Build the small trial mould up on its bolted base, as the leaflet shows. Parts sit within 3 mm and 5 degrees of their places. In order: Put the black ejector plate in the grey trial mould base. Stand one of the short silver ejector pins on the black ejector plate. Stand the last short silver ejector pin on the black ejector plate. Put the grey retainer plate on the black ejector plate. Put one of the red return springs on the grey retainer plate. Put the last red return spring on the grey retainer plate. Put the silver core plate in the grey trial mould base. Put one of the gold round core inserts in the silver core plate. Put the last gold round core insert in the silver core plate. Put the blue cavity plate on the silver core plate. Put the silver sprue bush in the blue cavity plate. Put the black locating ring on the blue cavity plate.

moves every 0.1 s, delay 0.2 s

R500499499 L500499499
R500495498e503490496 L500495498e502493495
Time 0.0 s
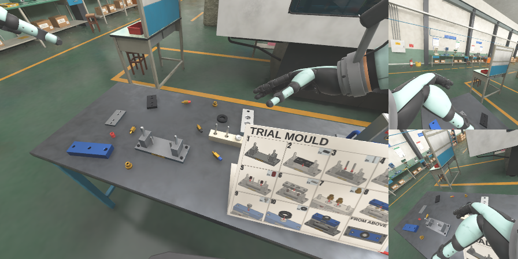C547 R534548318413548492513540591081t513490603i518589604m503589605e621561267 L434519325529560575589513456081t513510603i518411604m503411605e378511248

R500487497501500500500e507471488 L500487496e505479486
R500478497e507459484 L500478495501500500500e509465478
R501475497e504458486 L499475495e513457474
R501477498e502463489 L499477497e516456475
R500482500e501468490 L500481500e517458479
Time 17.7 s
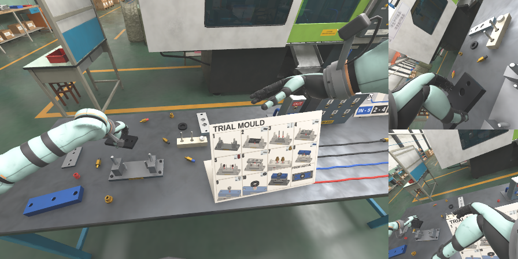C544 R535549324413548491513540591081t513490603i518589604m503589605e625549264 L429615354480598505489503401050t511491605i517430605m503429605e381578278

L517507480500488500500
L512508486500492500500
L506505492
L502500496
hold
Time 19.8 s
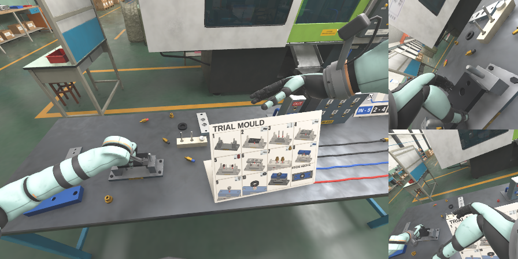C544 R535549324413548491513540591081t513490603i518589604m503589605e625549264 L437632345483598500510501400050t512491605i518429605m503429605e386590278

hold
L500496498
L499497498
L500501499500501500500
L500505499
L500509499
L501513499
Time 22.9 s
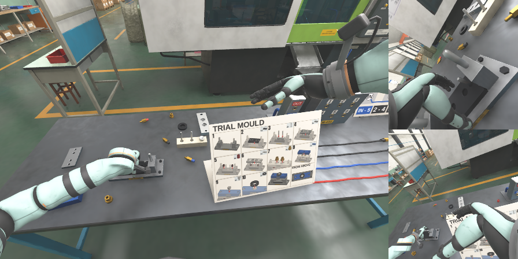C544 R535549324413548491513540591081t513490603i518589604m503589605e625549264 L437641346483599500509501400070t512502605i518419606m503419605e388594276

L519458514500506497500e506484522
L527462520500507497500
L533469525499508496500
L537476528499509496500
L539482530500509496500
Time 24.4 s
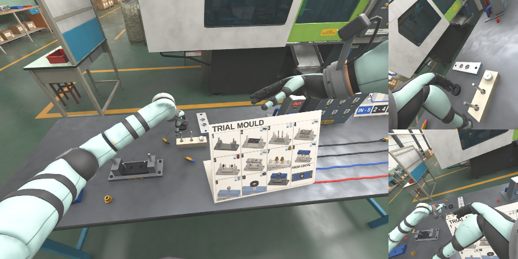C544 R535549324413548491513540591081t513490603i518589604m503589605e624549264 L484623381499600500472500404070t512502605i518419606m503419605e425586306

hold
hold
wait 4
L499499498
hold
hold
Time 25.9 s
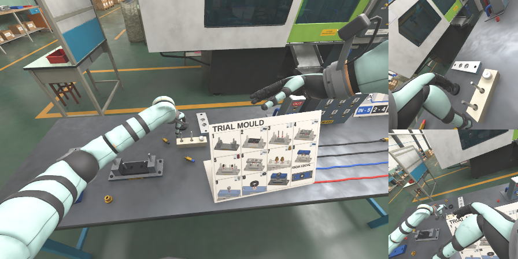C544 R535549324413548491513540591081t513490603i518589604m503589605e625549264 L483626382500600500472500404061t513498605i518424606m503425606e425587306

L499508499t500490500i500511500m500511500
Lt500490500i500505500m500506500
L499499499t500496500i500503500m500501500
Lt501493499i500508499m500504499
Lt500499500i500503500m500501500
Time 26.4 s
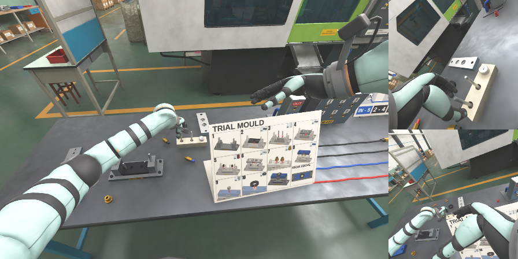C544 R535549324413548491513540591081t513490603i518589604m503589605e625549264 L483632382500600500472500404031t513483605i518438606m503440606e426589305

Lt500493499i500505499m500503499
Lt499500500i500498500m500499500
hold
Lt500499500i500502500m500502500
L500499499t500496500i500504500m500504500
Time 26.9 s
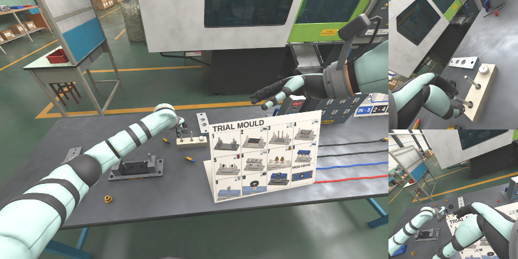C544 R535549324413548491513540591081t513490603i518589604m503589605e625549264 L483632382500600500472500404024t512479604i518442605m503442605e426589305

L501500499m500505500
Lt500496500i500504500m500504500
Lt500496500i500504500m500505500
Lt500496500i500504500m500505500
L499498499t500496500i500504500m500505500
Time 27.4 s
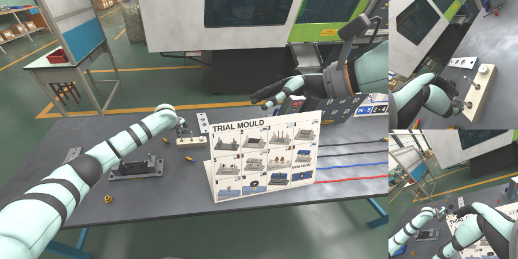C544 R535549324413548491513540591081t513490603i518589604m503589605e625549264 L484632382500600500472500404014t513474604i518448605m503447605e426589305

Lt500496500i500505500m500505500
Lt500496500i500505500m500505500
Lt500496500i500505500m500505500
Li500504500m500505500
L500497499t500497499i500502499m500500499
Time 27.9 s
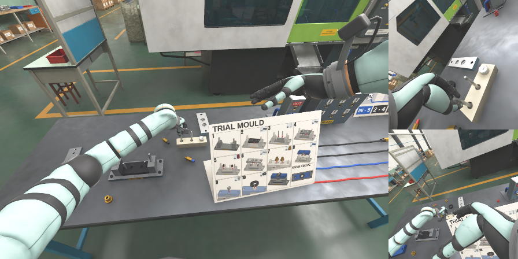C544 R535549324413548491513540591081t513490603i518589604m503589605e625549264 L484632382500600500472500404002t513469605i518453606m503455605e426589305

L499491499t501496498
L499483499t501494498i499504498m500501499
L498477497t501494499i499505499m500503500
L494473494i499506499
L482472484499502500500
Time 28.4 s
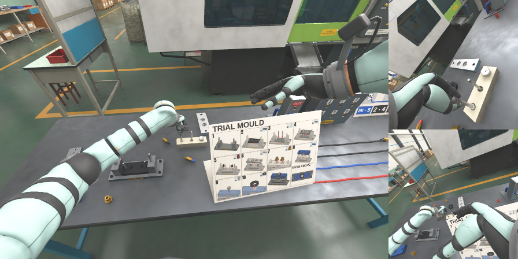C544 R535549324413548491513540591081t513490603i518589604m503589605e625549264 L483626382500600501472501404000t513468604i518454606m503456605e425587306

L470473473499503500500t501494498
L463478467500504499500t501493498
L460483464499504500500i500506498e452493479
L459486464499504500500t501492498
L459488464499504500500
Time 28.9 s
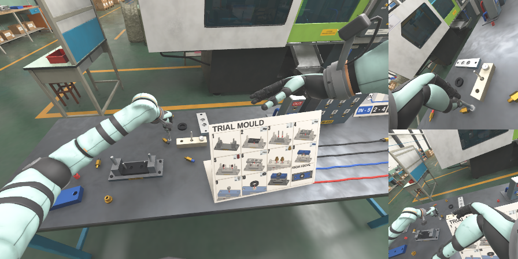C544 R535549324413548491513540591081t513490603i518589604m503589605e625549264 L468614368500600501467501406000t513468605i518455606m503457605e404585298

L459494464499505500500m501502499
L460503464498505500500
L465517468498504500500
L472530475499503500500
L483534485499502500500t500494498m500503499
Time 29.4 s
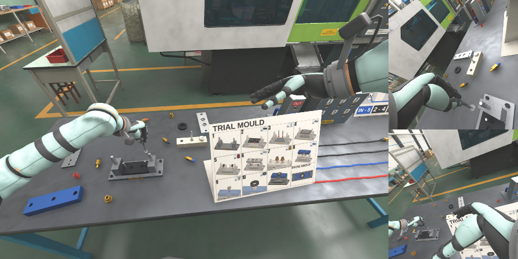C544 R535549324413548491513540591081t513490603i518589604m503589605e625549264 L447614350500600501459501409000t513466605i518456606m504456606e382580279

L493529493499502501500t500495498
L499517497
L500505499
L500499499
hold
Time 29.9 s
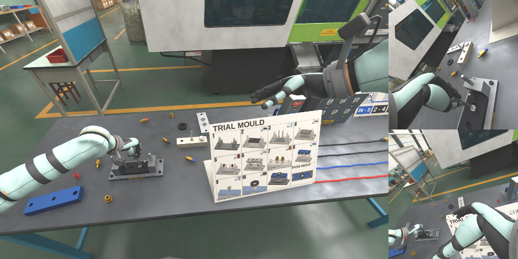C544 R535549324413548491513540591081t513490603i518589604m503589605e625549264 L442627346500600500457500410000t513466604i518456606m503456606e380585272

hold
hold
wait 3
L501498499
hold
hold
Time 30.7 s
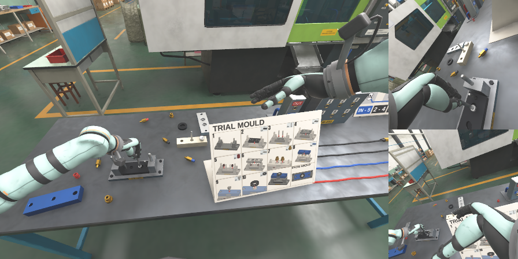C544 R535549324413548491513540591081t513490603i518589604m503589605e625549264 L442627346500600500457500410000t513466604i518456606m503457606e380585273

hold
L501500500504500499500
L502502499507500498500
L502501498505500499500
hold
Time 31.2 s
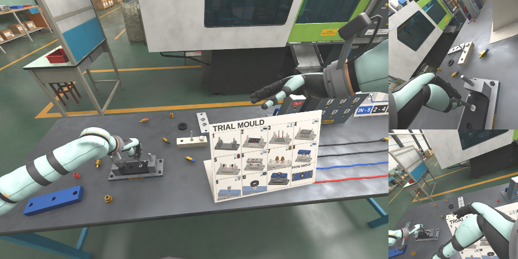C544 R535549324413548491513540591081t513490603i518589604m503589605e625549264 L443627346501600505457505410000t513466604i518456606m503457606e380586271

hold
hold
L500498500
L500498500
hold
hold
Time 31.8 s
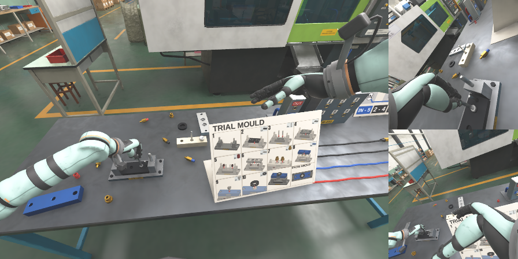C544 R535549324413548491513540591081t513490603i518589604m503589605e625549264 L443627346501600506457506410000t513466604i518456606m503457606e380587270

hold
L500499499
L499500499
L499503499
L500504499
L500502499
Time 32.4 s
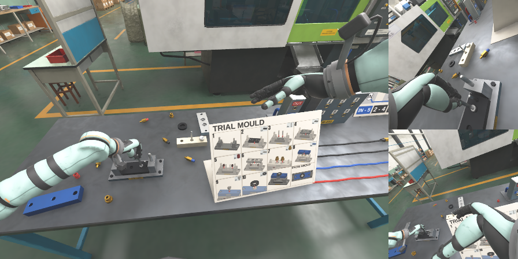C544 R535549324413548491513540591081t513490603i518589604m503589605e625549264 L443628347501600506457506410000t513466604i518456606m503457606e380587270

L500500499
hold
hold
Lt500497499i499502499m500501499
L500499499t500503500i500495500m500494500
Lt500511500i501486501m500489500
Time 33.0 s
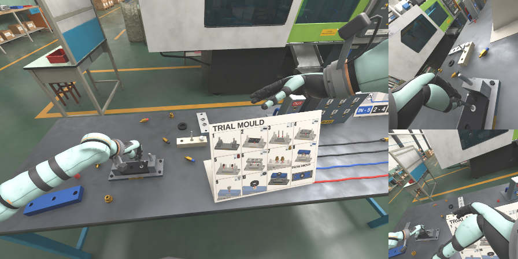C544 R535549324413548491513540591081t513490603i518589604m503589605e625549265 L443629347501600506457506410000t513466604i518456606m503457606e380588270

Lt500513500i500485500m500485500
Li500488499m500488499
Li499493498m501491499
Li499496499m501494499
hold
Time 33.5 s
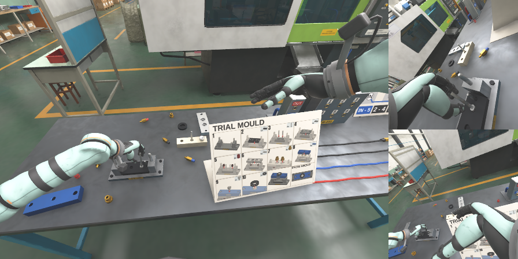C544 R535549324413548491513540591081t513490603i518589604m503589605e625549264 L443630346501600506457506410026t513479604i519440605m503441605e380588270

Li498500500m501499500
hold
Li499502500m501501501
Li500502500m500503500
Li501503500m499503500
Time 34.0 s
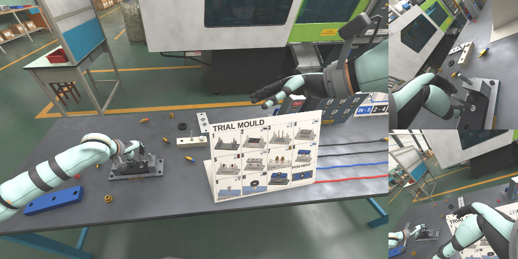C544 R535549324413548491513540591081t513490603i518589604m503589605e625549264 L443630346501600506457506410029t513480604i517439605m504438605e380588270

Li501502501m499503500
hold
hold
hold
hold
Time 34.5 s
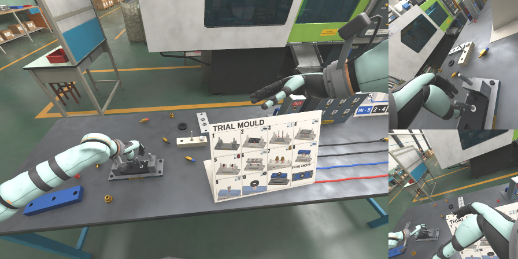C544 R535549324413548491513540591081t513490603i518589604m503589605e625549265 L443630346501600506457506410026t513480604i518441606m503441605e380588270

hold
hold
hold
hold
hold
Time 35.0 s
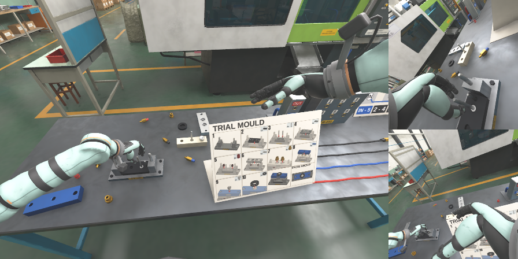C544 R535549324413548491513540591081t513490603i518589604m503589605e625549265 L443630346501600506457506410026t513480604i518441606m503441605e380588270

hold
hold
hold
hold
hold
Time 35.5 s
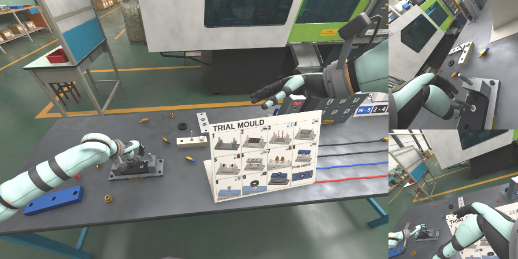C544 R535549324413548491513540591081t513490603i518589604m503589605e625549265 L443630346501600506457506410026t513480604i518441606m503441605e380588270

hold
hold
L502484501
L507471504
L522473513500502500500
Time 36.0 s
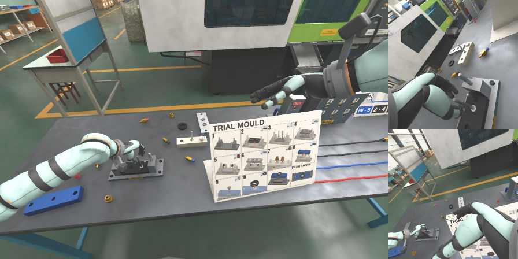C544 R535549324413548491513540591081t513490603i518589604m503589605e625549265 L443627347501600506457506410026t513480604i518441606m503441605e380587271

L536481524499503500500
L542487529499504500500
L544492530499505500500
L544494529499505501500e544506536
L544495529499505501500
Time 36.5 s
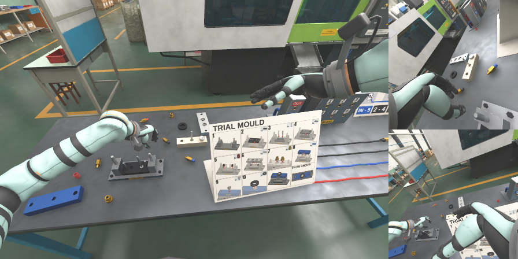C544 R535549324413548491513540591081t513490603i518589604m503589605e625549264 L461618359501600504452504413026t513480604i518441606m503441605e394587289

L544497529499505500500
L544499529499505500500
L544502529500505500500
L542505528500504500500
L532510521500502500500
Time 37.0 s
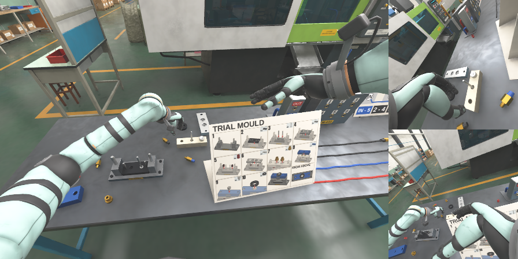C544 R535549324413548492513540591081t513490603i518589604m503589605e625549264 L486618376500600500443500418026t513480604i518441606m503441605e420585305

L520512513501501500500
L509508506501501500500
L502502501
hold
L499500499
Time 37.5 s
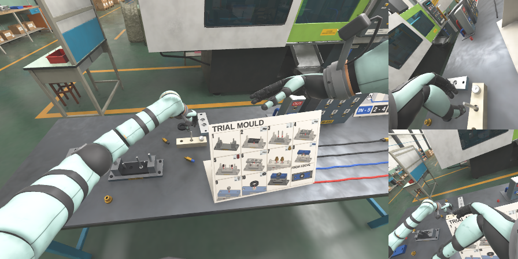C544 R535549324413548491513540591081t513490603i518589604m503589605e624549264 L496623383500600500441499420026t513480604i518441606m503441605e433583309

hold
L499499499
hold
hold
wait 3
L498498498
